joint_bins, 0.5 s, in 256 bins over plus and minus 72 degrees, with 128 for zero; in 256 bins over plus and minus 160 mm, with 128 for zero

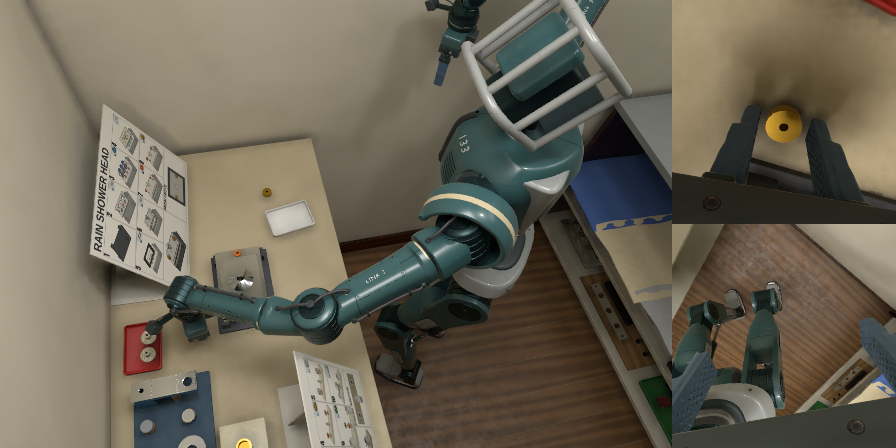R joints 13 143 12 138 146 -70 37, 249 -251 347, 0 0 -100, 0 -100 0, 110. L joints 66 56 -83 49 89 -71 41, 506 533 20, 1 0 -100, 75 -66 1, 36. Torso joints 461. Base. Camera 90 779 1195, 19 -48 -85, -89 -46 6

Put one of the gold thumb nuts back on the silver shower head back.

128 128 128 128 128 128 128 255 128 128 128 128 128 128 128 42 128 128 128 128
